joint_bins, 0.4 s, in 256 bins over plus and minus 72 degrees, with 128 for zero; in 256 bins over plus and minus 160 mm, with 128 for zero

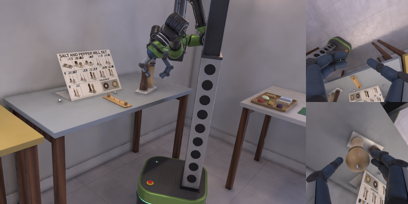R joints -11 -31 129 -39 -91 -101, 286 -251 201, 0 0 -100, -33 94 0, 67, tips 0 -43 145, 12 41 146, -12 42 146. L joints 94 -7 131 36 -101 130, 119 553 313, 0 0 -100, 87 50 0, 42, tips 0 30 129, 12 -29 131, -12 -29 131. Torso joints 812. Base. Camera -55 1635 605, 15 -93 -35, -98 -19 9

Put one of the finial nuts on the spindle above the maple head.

129 137 138 128 114 115 138 128 128 128 128 128 128 128 128 128 128 128 128 128 128 128 84 128 128 128 128 128 128 128 128 128 128 128 128 128
